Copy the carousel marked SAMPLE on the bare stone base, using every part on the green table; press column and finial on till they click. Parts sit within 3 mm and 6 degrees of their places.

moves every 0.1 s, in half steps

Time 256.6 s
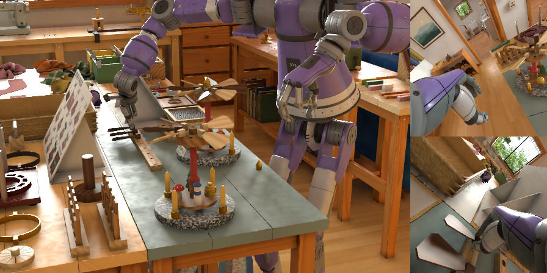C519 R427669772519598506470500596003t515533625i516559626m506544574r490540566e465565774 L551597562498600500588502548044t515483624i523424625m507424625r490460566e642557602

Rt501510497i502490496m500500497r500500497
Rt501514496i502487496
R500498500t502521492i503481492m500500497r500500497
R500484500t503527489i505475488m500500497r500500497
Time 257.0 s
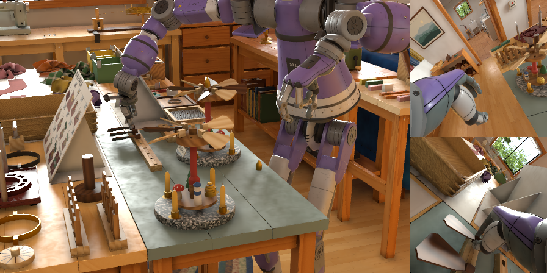C519 R427669772519598506471500596000t515535624i516557625m506544571r490540563e465565774 L551597562498600500588502548044t515483624i523424625m507424625r490460566e642557602

R501468498t503527488i505474487m500500497
R501456494500498500500m500500497r500500497
R501450483500494500500i505474487m500500497
R506438459500478500500i505473487m500500497r500501497
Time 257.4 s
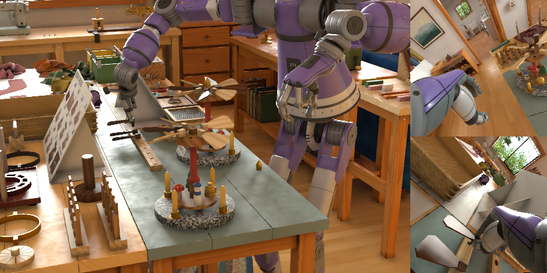C519 R427660771519598507469499595000t515536624i517557625m506544567r490540559e468562779 L551597562498600500588502548044t515483624i523424625m507424625r490460566e642557602

R510426432500460500500
R513424407500444500500m500500497r500501498
R515426392500430500500
R516434389500424500500t504526489m500501498r500501499
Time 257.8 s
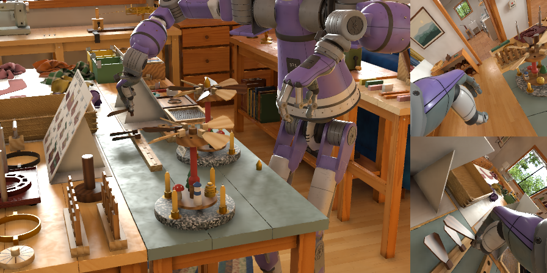C519 R429645753515598513435499576000t515536624i516557625m507544564r490541557e471560784 L551597562498600500588502548044t515483624i523424625m507424625r490460566e642557602

R518440389500422500500
R520446390499420502500
R524450396497418501500r500501499
R526454402498418499500
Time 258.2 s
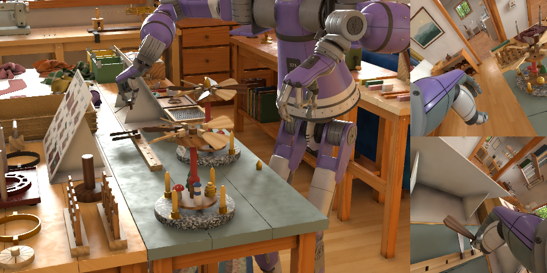C519 R433633731504598519404499528000t515536624i516557625m507545563r490542556e471559784 L551597562498600500588502548044t515483624i523424625m507424625r490460566e642557602

R528458407498420499500
R532462407498420499500
R534466412497420501500
R537466411497418501500
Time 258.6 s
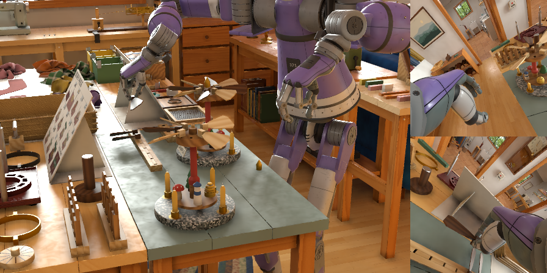C519 R439624711493598518405498470000t515536624i516557625m507545563r490543556e471558784 L551597562498600500588502548044t515483624i523424625m507424625r490460566e642557602

R539470417498420499500
R541472416496418498500
R541474416496420498500
R544476415496418498500
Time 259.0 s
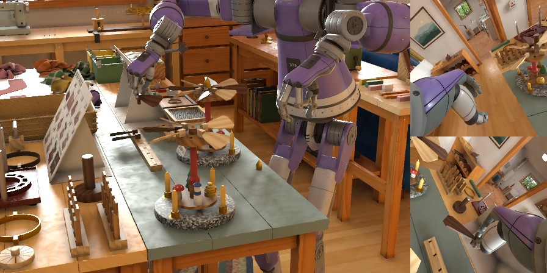C519 R447618693484598510437498422000t515536624i516557625m507545563r490543556e470558782 L551597562498600500588502548044t515483624i523424625m507424625r490460566e642557602

R544478419499420497500
R548478416497418497500e471492462
R547476414497418497500e467486447
R545476413497418497500
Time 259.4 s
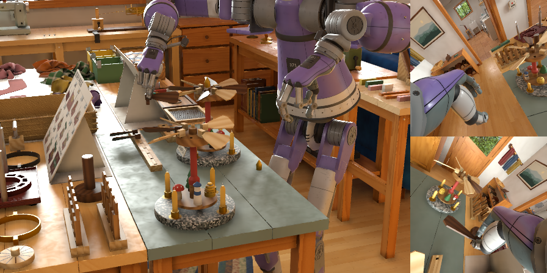C519 R457613676482598499491498400000t515536624i516557625m507545563r490543556e465556774 L551597562498600500588502548044t515483624i523424625m507424625r490460566e642557602

R547480414499420497500
R548476412499420497500
R552476407499418497500
R554476404499418497500
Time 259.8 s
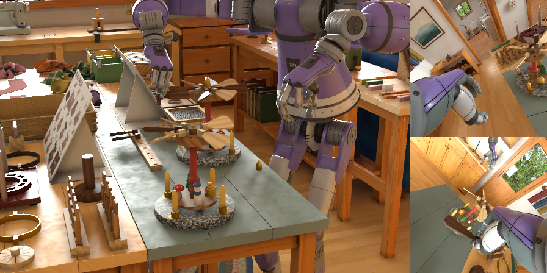C519 R467608657487599490547498412000t515536624i516557625m507545563r490543556e457554755 L551597562498600500588502548044t515483624i523424625m507424625r490460566e642557602

R555476400499420497500
R560474395499420497500e493498349
R564476391501422498500e510500337
R566484387500428500500e528506330
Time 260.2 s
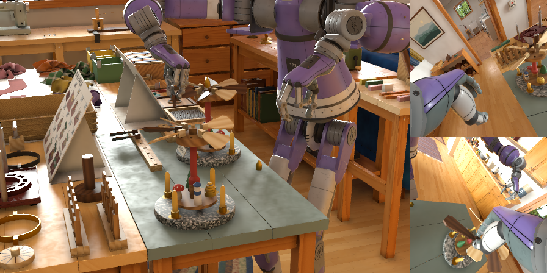C519 R480603635496599485588496452000t515536624i516557625m507545563r490543556e456554724 L551597562498600500588502548044t515483624i523424625m507424625r490460566e642557602

R564502395500438500500e545514342
R549522419498454499500e545518380
R532536446498472499500t505526488
R514544474499488502500
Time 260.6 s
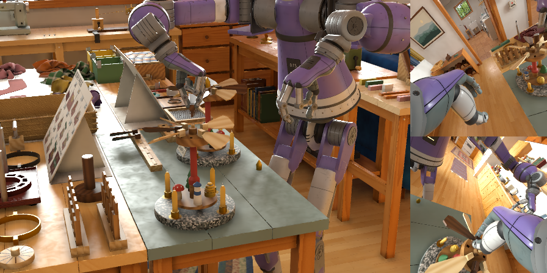C519 R491607618503599485599495485000t515536624i516557625m507545563r490543556e464558698 L552597562498600500588502548044t515483624i523424625m507424625r490460566e642557602

R504536491499496502500
R501522498
R500506500
R500500500
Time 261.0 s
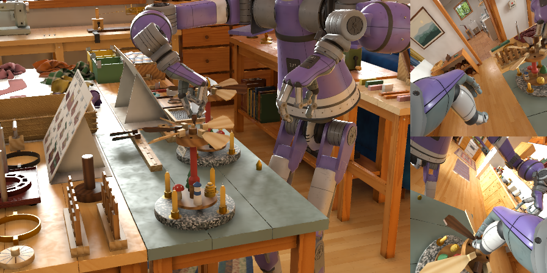C519 R492612616502599485599496487000t515536624i516557625m507545563r490543556e466560696 L551597562498600500588502548044t515483624i523424625m507424625r490460566e642557602

hold
hold
R500502500
R500506500497502497500
R500508500
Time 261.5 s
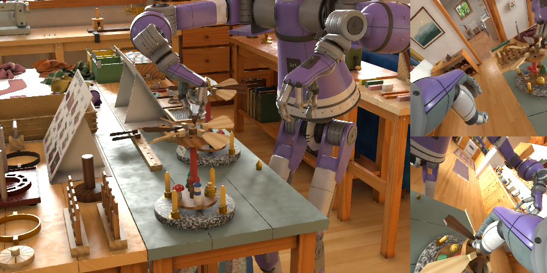C519 R492612616503599484599494486000t515536624i516557625m507545563r490543556e465561696 L551597562498600500588502548044t515483624i523424625m507424625r490460566e642557602

R498508499
hold
R500506500
R500506500
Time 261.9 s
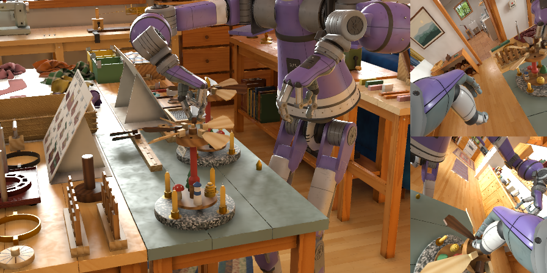C519 R492614616503599484599494486000t515536624i516557625m507545563r490543556e465562696 L551597562498600500588502548044t515483624i523424625m507424625r490460566e642557602

R500506500
R500508500
R500510500
R500512500
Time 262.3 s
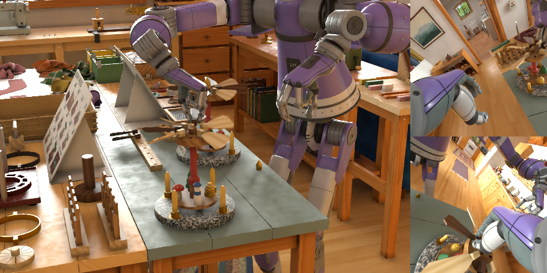C519 R491615616503599483599494486000t515536624i516557625m507545563r490543556e465563696 L551597562498600500588502548044t515483624i523424625m507424625r490460566e642557602

R500512500
R500512500
R500510500
R500508500
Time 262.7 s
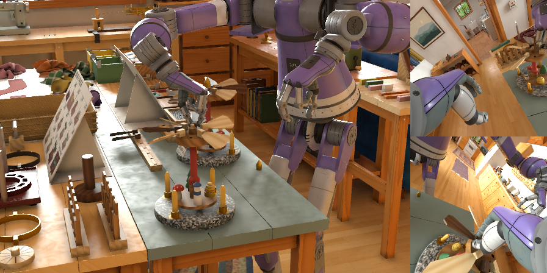C519 R492618616503599483599494486000t515536624i516557625m507545563r490543556e466564696 L551597562498600500588502548044t515483624i523424625m507424625r490460566e642557602

hold
hold
R500502500501500498500t504520492i504479491
Rt501507498i501493498
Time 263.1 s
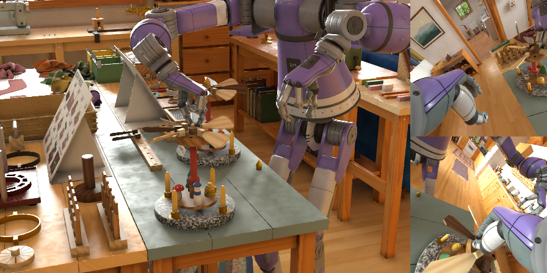C519 R492618616504599484599494486000t516536624i516557625m507545563r490543556e466565696 L551597562498600500588502548044t515483624i523424625m507424625r490460566e642557602

Rt500499500i500501500
Rt500499500i500501500
Rt500499500i500502500
Rt500498500i500502500
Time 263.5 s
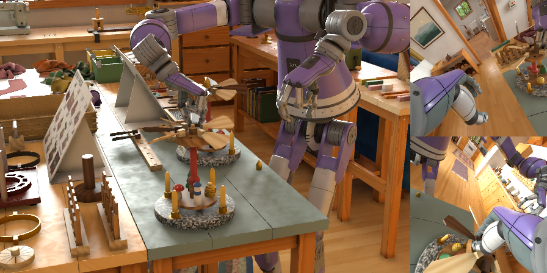C519 R492618616504599484599493486004t515534624i516560626m507545563r490543556e466565696 L551597562498600500588502548044t515483624i523424625m507424625r490460566e642557602

Rt500495500i499506500m500500502r500499502
R500488500t500493500i499506499m500501504r500499505
R500474500t500496500m500500505r500497506
R499458502i500502500m500498507r500498506e496472509
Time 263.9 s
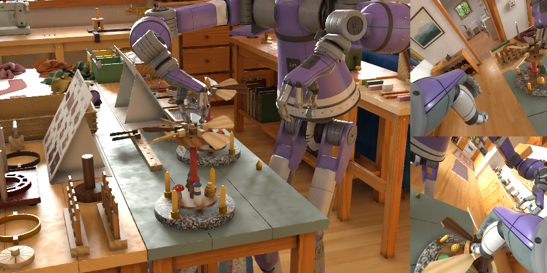C519 R492615616504599484599493486012t515528624i515565625m507545568r490541561e466564696 L551597562498600500588502548044t515483624i523424625m507424625r490460566e642557602

R497452507500502500500r500499505
R480448528500514500500r500500504
R460450558500532500500m500500502
R443458584502552501500m500500502e452466632
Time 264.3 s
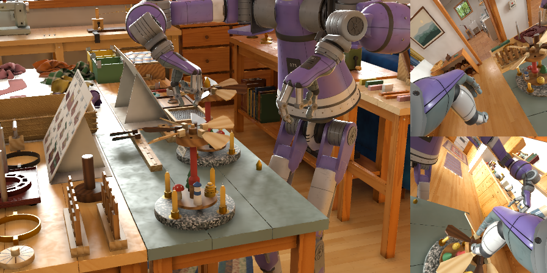C519 R486604624501599483595494471012t515528624i515566626m507543572r490540566e461558706 L551597561498600500588502548044t515483624i523424625m507424625r490460566e642557602

R435472602503566499500e460468653
R435490607503574497500e475476663
R439502604503578497500
R443510599503580497500
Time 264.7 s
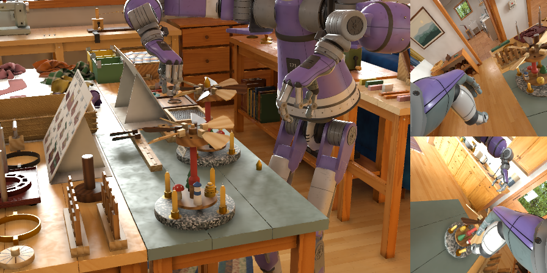C519 R472603646493599487567495426012t515528624i515566626m507543574r490540566e455552738 L551597562498600500588502548044t515483624i523424625m507424625r490460566e642557602

R447514595503580497500m499500501
R451520592503582497500
R455522587503582497500
R457522584502582496500
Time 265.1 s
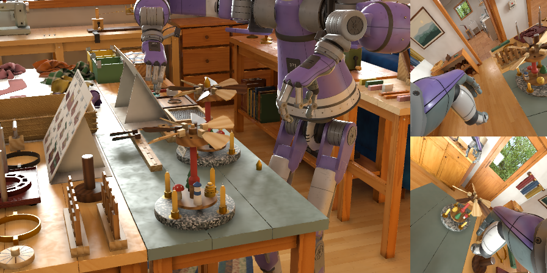C519 R462607665490599494514495401011t515528624i515566626m506543574r490540566e460553764 L551597562498600500588502548044t515483624i523424625m507424625r490460566e642557602

R458522580502580496500
R458526582502582496500
R458526580502582496500
R463526580502582496500
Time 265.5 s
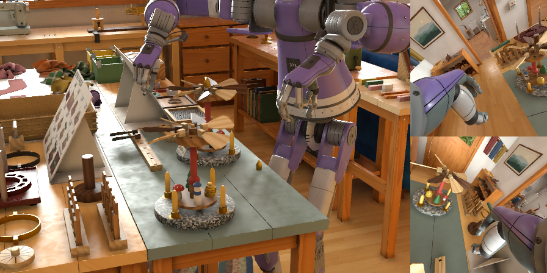C519 R453612683491600500457496410011t515528624i515566626m506543574r490540566e468557778 L551597562498600500588502548044t515483624i523424625m507424625r490460566e642557602

R465528581501582498500
R467528582499582497500
R468530582499582497500
R469530585499582497500
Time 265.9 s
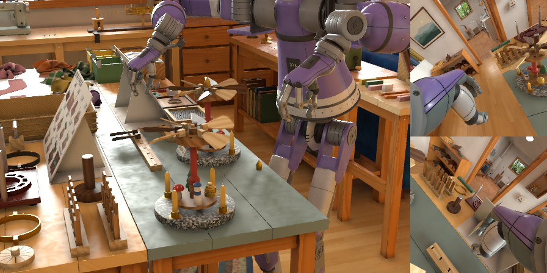C519 R447618700494600503414497449011t515528624i515566626m506543574r490540566e473558786 L551597562498600500588502548044t515483624i523424625m507424625r490460566e642557602

R472530584499582497500
R475532588499584497500
R478534589499582497500e507508508
R479536592498580499500e509510509 Le500506500
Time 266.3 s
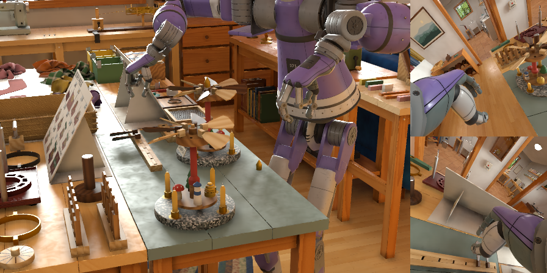C519 R442624718499600503400498506011t515528624i515566626m506543574r490540566e475558789 L551597562498600500588502548044t515483624i523424625m507424625r490460566e642557602

R482538595498580499500e510506507
R483536598498582499500e508500506
R485546603499584497500e510502507
R485554603500580500500e508504506
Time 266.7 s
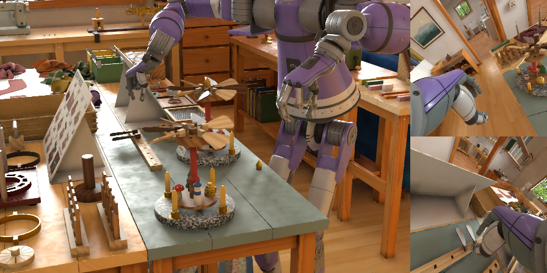C519 R438633739501600501421500561011t515528624i515566626m506543574r490540566e478559791 L551597562498600500588502548044t515483624i523424625m507424625r490460566e642558602

R486564606499580502500e505504503
R488574596499574502500
R489588585499568502500
R491584558499550502500
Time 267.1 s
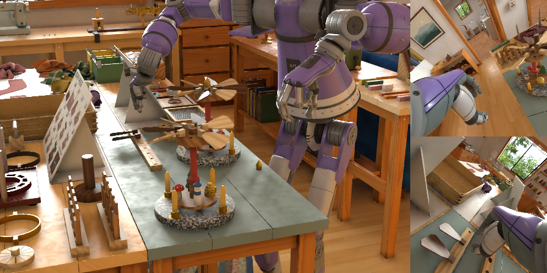C519 R436650758500600500461500592011t515528624i515566626m506543574r490540566e477560790 L551597562498600500588502548044t515483624i523424625m507424625r490460566e642558602

R495568531500530500500
R499550513500514500500
R500540504
R502526501
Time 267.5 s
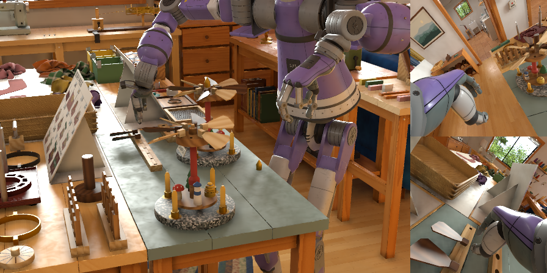C519 R435660761500600500470500595011t515528624i515566626m506543574r490540566e472561784 L551597562498600500588502548044t515483624i523424625m507424625r490460566e642558602

R501510498500500500500
hold
R500500500
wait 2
R488506497t500498501i500501500
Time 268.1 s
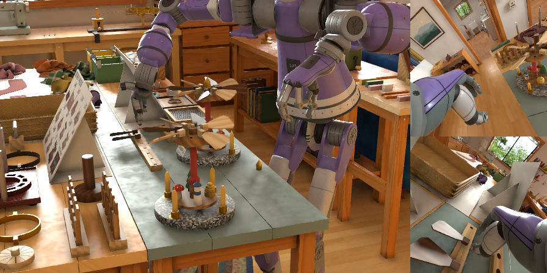C519 R436661761500600500470500595011t515528624i515566626m506543574r490540566e471562783 L551597562498600500588502548044t515483624i523424625m507424625r490460566e642558602

R479516493500502500500i500502500
R476526491t500498500
R481532493500502500500
R488530497
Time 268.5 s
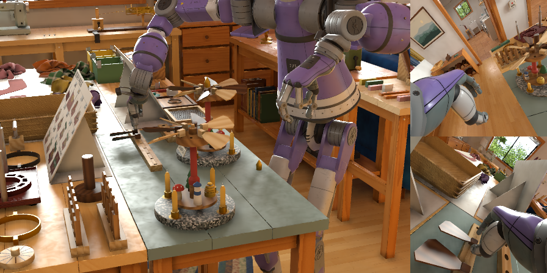C519 R431665759500600500471500596014t515526624i516568626m506543574r490540566e467564778 L551597562498600500588502548044t515483624i523424625m507424625r490460566e642558602

R497522501
R500512500
hold
hold
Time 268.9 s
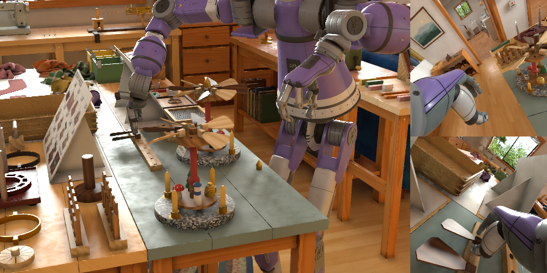C519 R431669759500600500471500596015t515526624i516568626m506543574r490540566e466565775 L551597562498600500588502548044t515483624i523424625m507424625r490460566e642558602

hold
Rt500506500i500494500
Rt500511500i500489500
Rt500507499i500493498m500500499
Rt500500501i500498500m500501500
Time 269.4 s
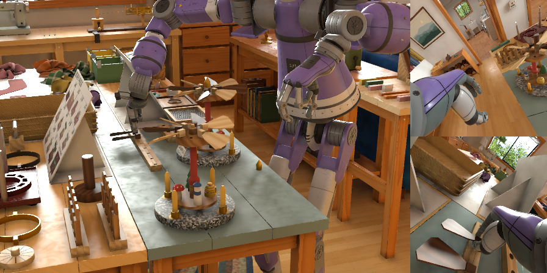C519 R431669759500600500471500596003t515534624i516559625m506543574r490540566e466565775 L551597562498600500588502548044t515483624i523424625m507424625r490460566e642558602

Rt500499500i500499500
Rt501510497i502489497m500500499r500500499
Rt502522492i504478491m500500497r500500497
Rt503527489i505474488
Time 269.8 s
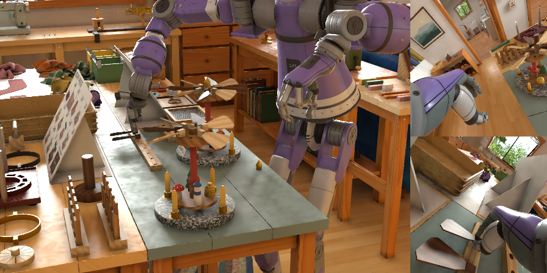C519 R431669759500600500471500596000t515535624i517557625m506544572r490540564e466565776 L551597562498600500588502548044t515483624i523424625m507424625r490460566e642558602

R500498500m500500497r500500497
R498486499m500500497r500500497
R500470500m500500497
R503456495t504525489m500500497r500500497
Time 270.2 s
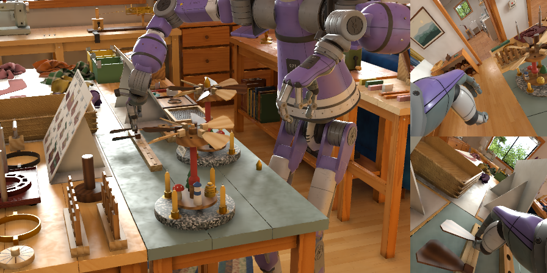C519 R431664759500600500471500596000t514536624i516556625m506544569r490540561e467564777 L551597562498600500588502548044t515483624i523424625m507424625r490460566e642558602

R504448486500496500500m500500497
R508436460500482500500m500500497r500501497
R513426433500468500500
R520424410500454500500m500500497r500501498
